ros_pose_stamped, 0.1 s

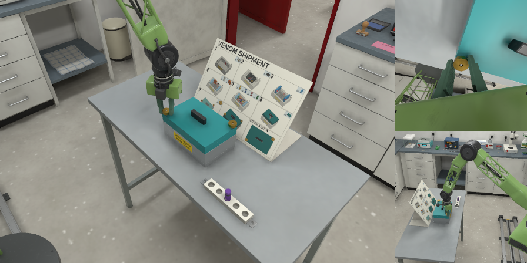R 800 196 106, -1 0 -100, 91 -42 0, 28. Base. Camera 765 -669 818, 12 72 -68, 98 -17 -1
pose: {position: {x: 0.7996, y: 0.1963, z: 0.1062}, orientation: {x: -0.843, y: -0.538, z: 0.003, w: 0.000}}
gripper: {position: 0.0283}
base: {forward: 0.0000, left: 0.0000, turn_left: 0.000}

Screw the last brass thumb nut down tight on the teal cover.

pose: {position: {x: 0.7984, y: 0.1956, z: 0.1072}, orientation: {x: -0.906, y: -0.424, z: 0.003, w: 0.001}}
gripper: {position: 0.0003}
